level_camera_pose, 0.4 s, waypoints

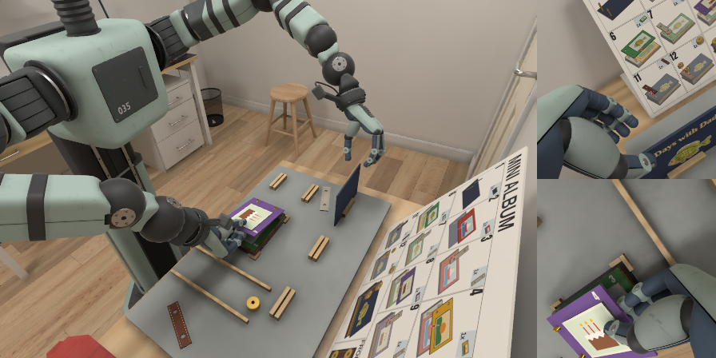R -91 468 421, 55 29 78, -8 95 -29, 1, tips 13 30 104, 17 45 105, 3 43 106, -11 44 101. L 165 402 543, -24 91 -35, -82 0 57, 30, tips 12 -18 105, 18 -60 106, 3 -61 106, -10 -61 102. Base. Camera 534, -5 63 77, 100 8 0
R477617355555529578492595471001t500500500i500500500m500500500r500500500 L541600386476591465418500557030t500500500i500500500m500500500r500500500 B500500500

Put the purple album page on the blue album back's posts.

R477618356555532577491594467005t500498500i500502500m500502500r500501500
